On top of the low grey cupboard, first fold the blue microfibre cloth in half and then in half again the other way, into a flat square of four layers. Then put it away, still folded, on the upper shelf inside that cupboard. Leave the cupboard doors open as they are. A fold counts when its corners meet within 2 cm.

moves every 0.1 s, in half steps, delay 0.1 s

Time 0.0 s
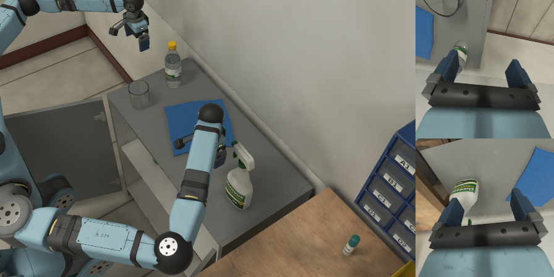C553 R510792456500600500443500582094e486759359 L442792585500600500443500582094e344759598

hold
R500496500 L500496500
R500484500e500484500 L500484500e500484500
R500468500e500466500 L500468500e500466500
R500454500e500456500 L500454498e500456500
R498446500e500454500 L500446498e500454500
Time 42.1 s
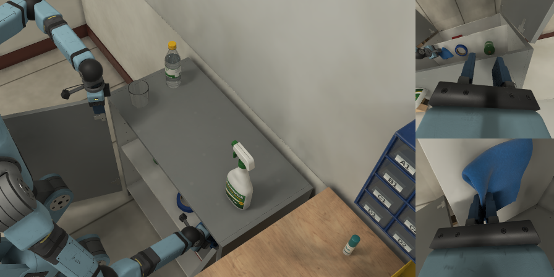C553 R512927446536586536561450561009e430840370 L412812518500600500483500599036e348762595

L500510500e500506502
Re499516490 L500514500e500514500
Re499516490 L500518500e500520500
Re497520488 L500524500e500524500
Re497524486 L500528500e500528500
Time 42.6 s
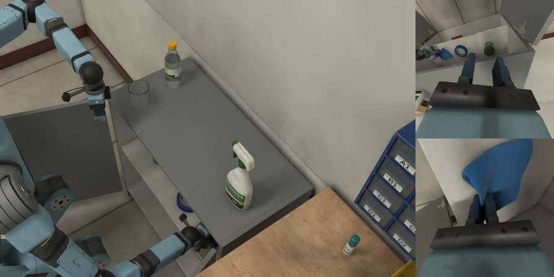C553 R512927446536586536561450561009e429845367 L412817518500600500483500599036e349766595

Re500528482 L500530500e500530500
R500498500e500530482 L500532500e500534500
Re500532482 L500536500e500536500
Re502534482 L500538500e500538500
R500500500e502536482 L500540500e500540500
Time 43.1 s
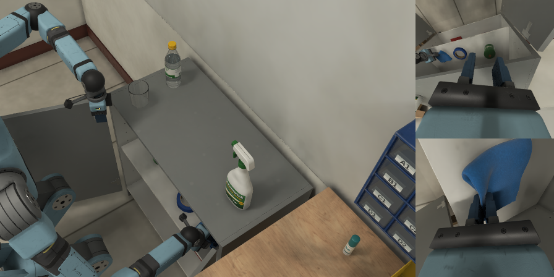C553 R512926446536586536561450561009e429854362 L412826518500600500483500599036e349776595

Re502536482 L500542500e500542500
Re504536484 L500544500e500542500
Re504536484 L500544500e500544500
Re504536484 L500544500e500544500
Re505536486 L500544500e500544500
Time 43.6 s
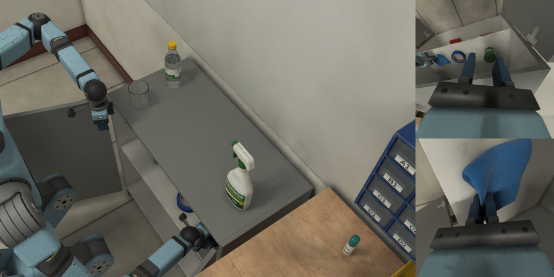C553 R512926446536586536561450561009e430862358 L412837518500600500483500599036e349785595

Re505534486 L500542500e500542500
Re505534488 L500540500e500540500
R500502500e505534488 L500540500e500540500
Re507534489 L500538500e500540500
Re507534491 L500536500e500538500
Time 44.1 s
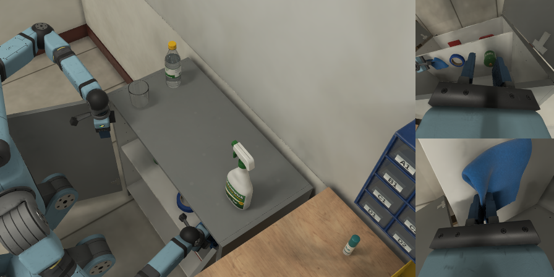C553 R512927446536586536561450561009e431871354 L412849518500600500483500599036e349797595

Re507530493 L500532500e500534500
Re507524495 L500528500e500530500
Re507520495 L500526500e500524500
Re504518496 L500522500e500522500
L500518500e500518500
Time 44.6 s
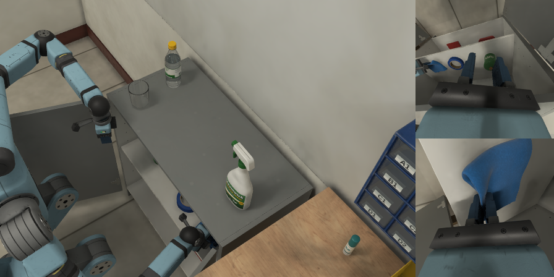C553 R512926446536586536561450561009e432879352 L412857518500600500483500599036e349806596

R500502500 L500514500e500512500
L500510500e500508500
hold
hold
hold
R509488511502500498500
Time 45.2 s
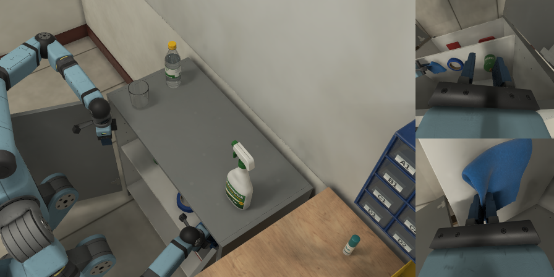C553 R512926446536586536561450561009e433882351 L412859518500600500483500599036e349809596

R520472522507500493500
R529456531509500489500
R535446536514500485500
R538436540518500484500
R540434542518500482500e512502525
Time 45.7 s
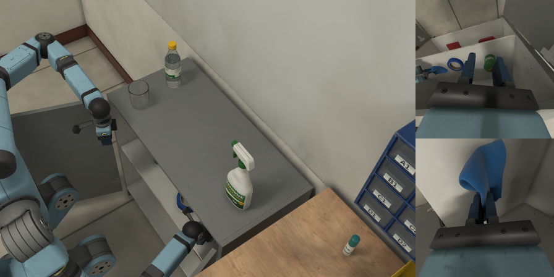C553 R518918452542581541557441557009e436881355 L412859518500600500483500599036e349809595

R547440549518500482500e514504540
R554450558518500484500
R560460564516500485500
R566470567514500485500
R570484563509500489500
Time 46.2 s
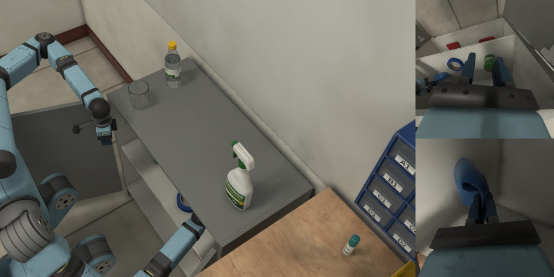C553 R532903467553566553547425547009e442880367 L412859518500600500483500599036e349809595

R573494558505502492500e537482576
R573500552504504496500e534480578
R571502549504506496500e534474578
R571504549502506496500e534466580
R568504547502506498500
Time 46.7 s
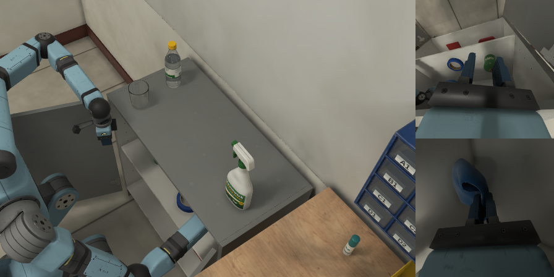C553 R552901482558560555544420542009e453875387 L412859518500600500483500599036e349809595

R553506537502506500500
R536506524500506500500
R517504512
hold
hold
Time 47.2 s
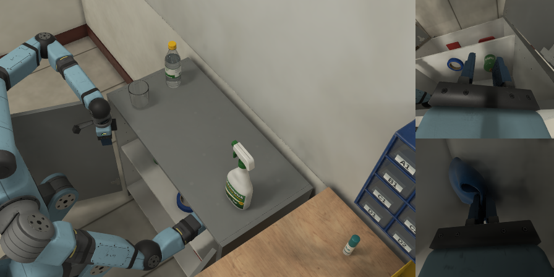C553 R564902491560560552545420540009e459866403 L412859518500600500483500599036e349809596

R500500498502500498500
hold
R500500500
hold
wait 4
R498512498 L502498500501502494500
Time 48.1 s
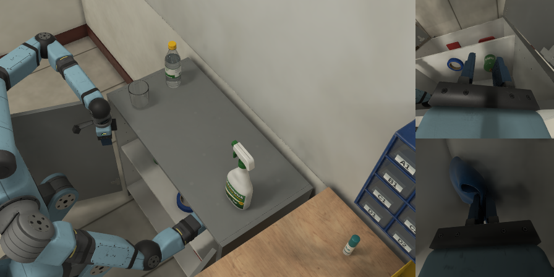C553 R564902491561559553545419539009e459866403 L412859518500600500483500599036e349809596

R496524496500500502500 L504496500501506488500
R489530491 L504494500502510484500
R483530484498502502500 L504494500500512480500
R482534482496502504500 L504494500500514478500
R483534484495500506500 L504492500500514478500
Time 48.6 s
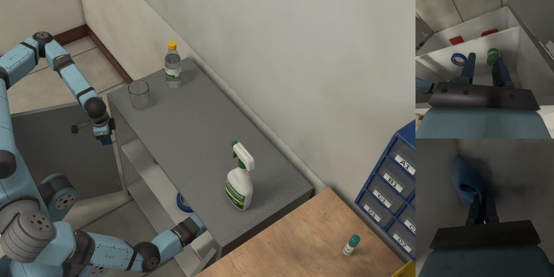C553 R561909488560561551546421540009e457869400 L413858518514599500491501600036e344809597

R485538486495500506500 L504492500500514480500
R487540489495500506500 L504492498502514480500
R487540491495500508500 L504492500502512478500
R487538489495500508500e491506505 L502492498500512478500
R487532487495500508500 L502494500500510484500
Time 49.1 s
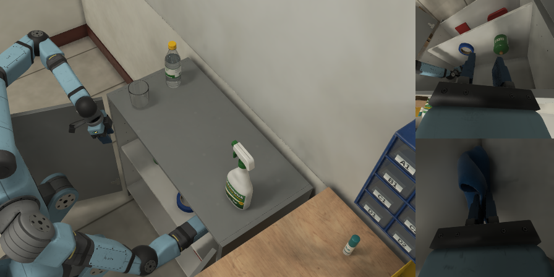C553 R558918485556567549550425544009e456870400 L414856518532595499503501600036e340809599

R485528488495502506500 L502498500501506490500
R487524489496500504500 L502500498501504494500
R489518491 L500500500
hold
hold
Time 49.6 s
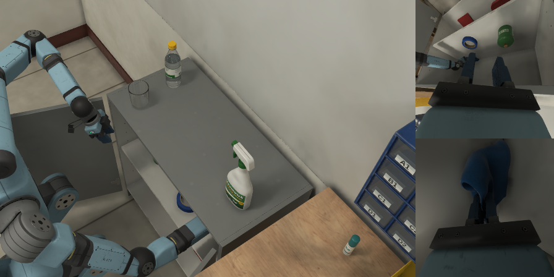C553 R554925482554570547553429547009e454872398 L415855518540591497509500600036e336810600

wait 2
L500500500500500500540
R500502500 L500500500500500500540
L500500500500500500540
L500500500500500500540
L500500500500500500527
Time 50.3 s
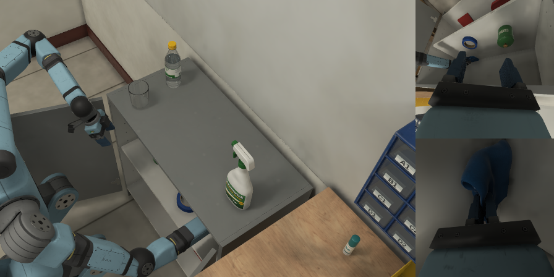C553 R554925482554570547553429547009e454872398 L415855518540591497509500600078e336810600

hold
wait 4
R498502498500500502523
R496500496
R493496493
R485490488
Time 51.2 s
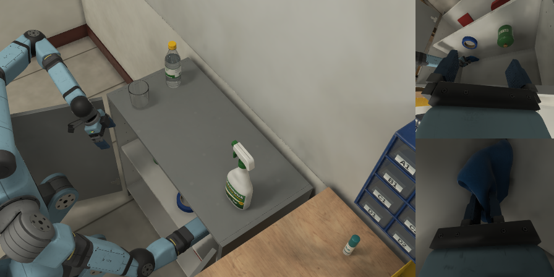C553 R553925482553571547553429547032e453873397 L415855518540591497509500600094e336810600

R476484479
R471478473
R467474465
R466472458e474522443
R467470448
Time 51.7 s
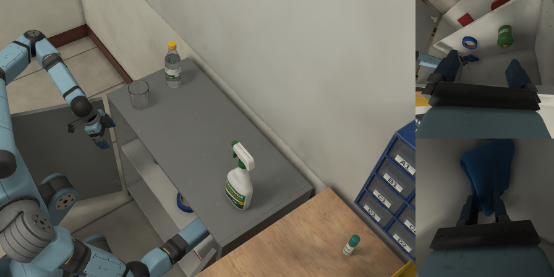C553 R547920475553571546553429547032e449877386 L415855518540591497509500600094e336810600

R466468440
R469466433
R471470431
R476476441
R484484456
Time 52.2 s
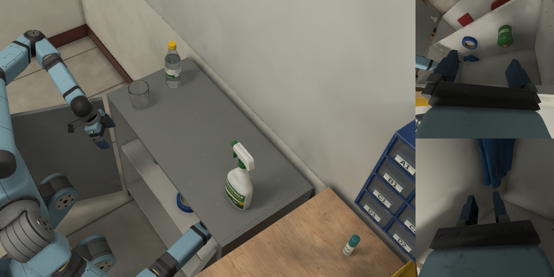C553 R538912459553571546553429547032e443880366 L415855518540591497509500600094e336810600

R492492477
hold
R502500500
hold
R500500500
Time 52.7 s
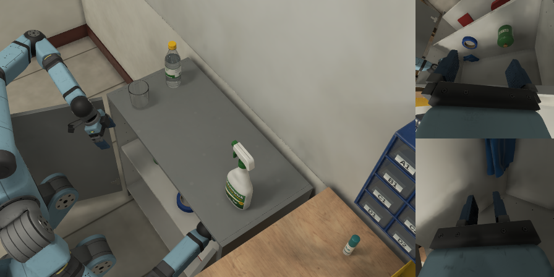C553 R535910453553571547553429547032e441879359 L415855518540591497509500600094e336810600

hold
R504500502505510507500
R511502509518528516500e482522538
R518502516533546527500e473532566
R524504521543560536500e471534584
R528502525548568541500e472530596
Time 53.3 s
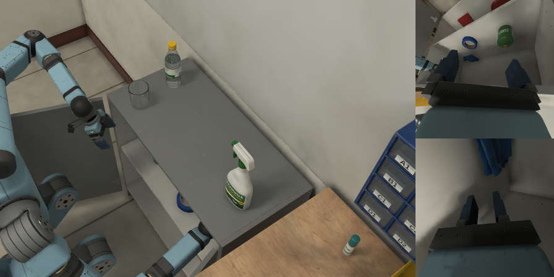C553 R539910455554571546573434518032e437885372 L415855518540591497509500600094e336810600

R526504525552572543500e472522602
R528504525552572541500
R528504525550572541500e499498568
R528504525552572541500e525486527
R528502525552572541500e536480502
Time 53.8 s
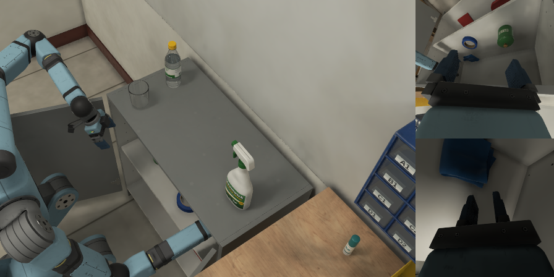C553 R545911461555571544580472446032e434887391 L415855518540591497509500600094e336810600

R528502525554572542500e540476498
R528502523554572540500e540474500
R526502523554572540500e540474502
R528502523552572539500e540472504
R526502523549564535500e538472504
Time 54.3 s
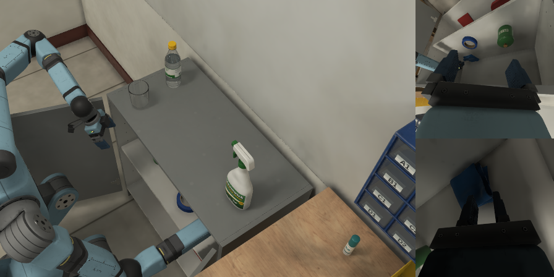C553 R554912469557571541518539409032e446879393 L415855518540591497509500600094e336810600

R520502518541552528500e527478509
R513500509528536519500e515488510
R505500507513516509500e506496505
R500500500
hold
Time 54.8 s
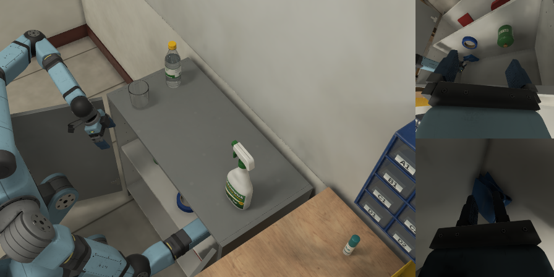C553 R558912472558571540478561424032e450876394 L415855518540591497509500600094e336810600

hold
hold
R500502502485482490468
R500500502472462479500
R500498500461446470500
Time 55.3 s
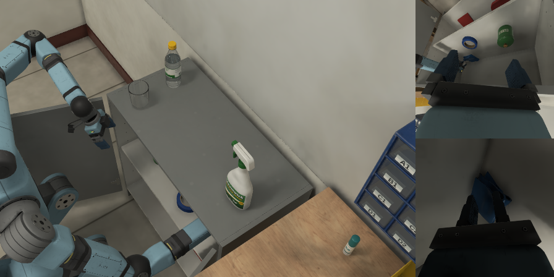C553 R558912472558571540484558420032e451875393 L415855518540591497509500600094e336810600

R500498500451434463500
R502500500448430461500
R504502500448430461500
R512500503450428459500
R520500504450428459500
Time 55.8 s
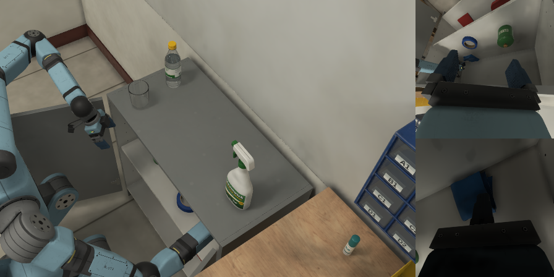C553 R558912473556570544556506418000e463865383 L415855518540591497509500600094e336810600

R528506505450430459500
R531512507450430457500
R535520508450432457500
R535526508452434457500
R531528507458440462500
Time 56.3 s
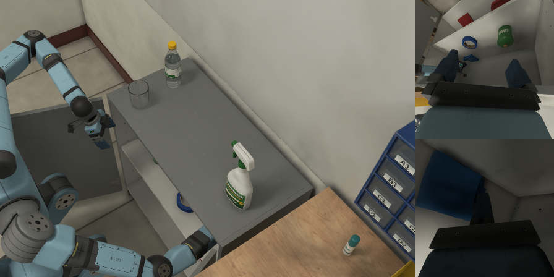C553 R566915474555569547584453471000e471855386 L415855518540591497509500600094e336810600

R526526505463446466500
R524524504467452469500
R519522506471458471500
R516518506472462475500
R514516503476466477500
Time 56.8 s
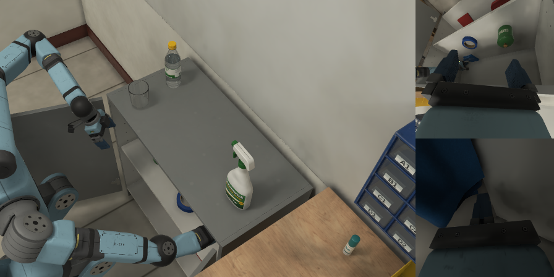C553 R573922476553568550561428534000e472850405 L415855518540591497509500600094e336810600

R510512503485476484500
R504508502
hold
hold
R500500500
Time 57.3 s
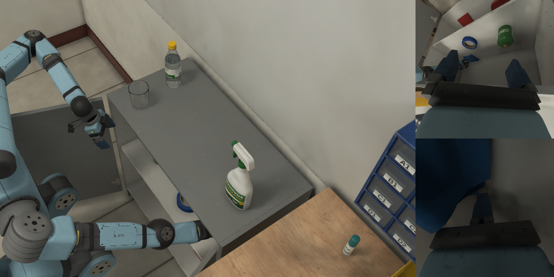C553 R575924476552568551549427548000e471848413 L415855518540591497509500600094e336810600

hold
hold
Re503504490
R500498500e507514471 L500498500e502500500
Re510524457 Le502504502
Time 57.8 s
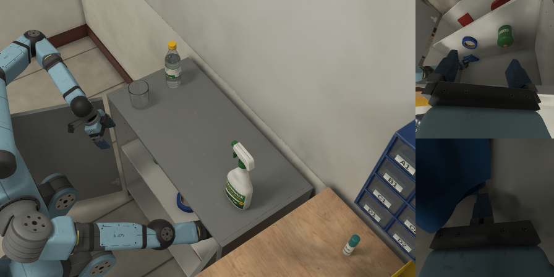C553 R575924476552568551549427548000e471848412 L415855518540591497509500600094e336810600

R500500500500498500500e513528451 Le502510502
Re515528451 Le502514502
Re514526457 Le502516502
Re512526463 Le502516500
Re511524469 L502500500e502516500
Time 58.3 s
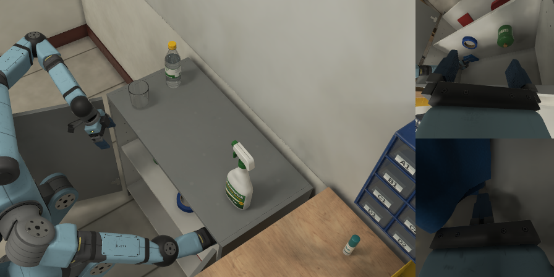C553 R575924476552568551548427549000e475857399 L414855518540591497509500600094e337814601

Re511520475 Le502514500
R500500500e508514483 L500502500e502510500
Re505510488 Le500506500
hold
hold
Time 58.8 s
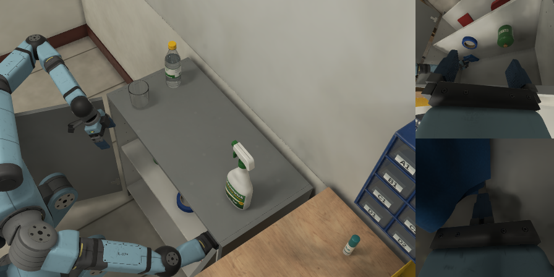C553 R575924476552568552548427549000e477860394 L415855518540591497509500600094e337817601

hold
R500512500500502502500
R500520500
R500522500498500502500
R500520500
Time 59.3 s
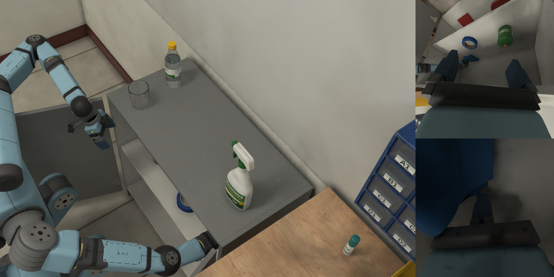C553 R575926476551569551549428548000e476861396 L415855518540591497509500600094e337816601

R500514500
R500510500
R500508502
R501508508
R503508512
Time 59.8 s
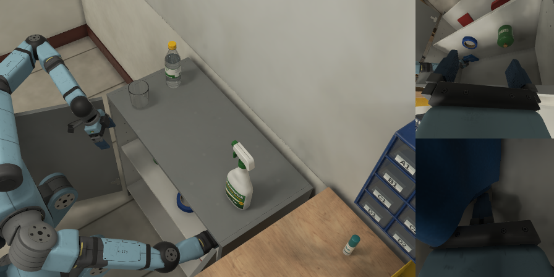C553 R575929476551569551549428549000e475861399 L414855518540591497509500600094e337816601

R503508514
R504508517
R504508517
R503508512
R501508510
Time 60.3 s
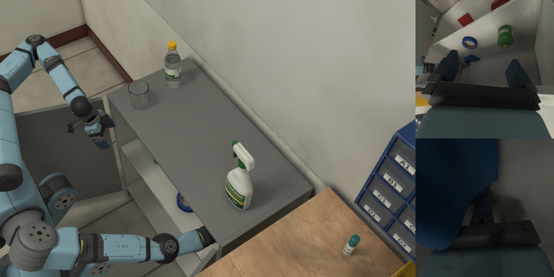C553 R577929480551569551549428549000e474860407 L414855518540591497509500600094e337817601

hold
R500506504
R500498502
R500488500
R499478492
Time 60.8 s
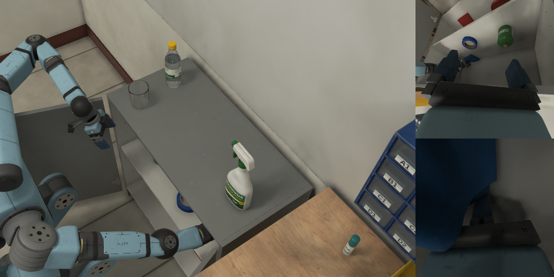C553 R577929482551569551549428549000e474860410 L415855518540591497509500600094e337817601

R498470484
R499470472
R499474470
R498486480
hold
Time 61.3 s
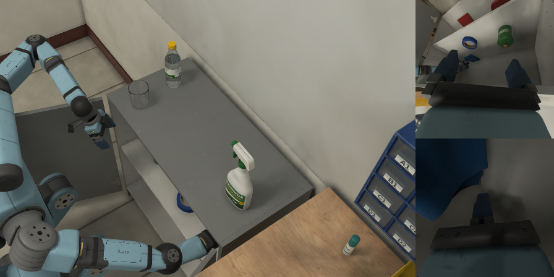C553 R577922476551570550549428549000e477858395 L415855518540591497509500600094e337817601

hold
R500500500
hold
Re494512503
Re485524507
Re483528510
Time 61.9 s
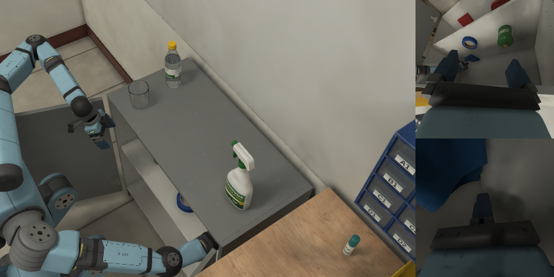C553 R576921476551570551549428549000e476861394 L415855518540591497509500600094e337816601

R502500500e483528510
Re481526512
Re482526514
Re482524516
Re480524518
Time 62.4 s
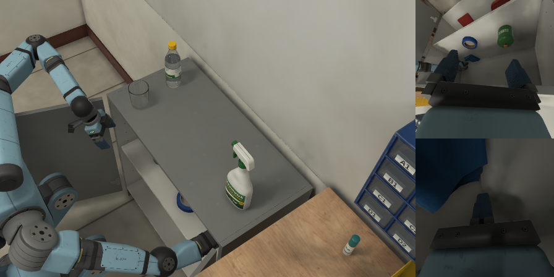C553 R576921476551570551549428549000e472868398 L415855518540591497509500600094e337817601

Re480522520
Re482520522
R500500500e484514520
Re491508511
hold
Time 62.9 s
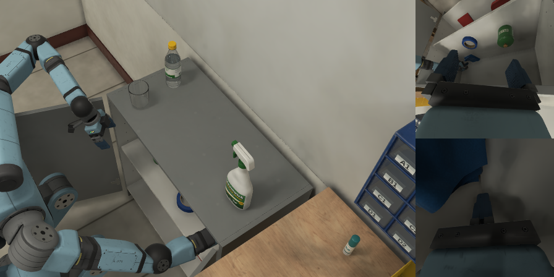C553 R576921475551570551549428549000e468872402 L415855518540591497509500600094e337817601

hold
hold
R482486502
R461474506500498500500
R446472519
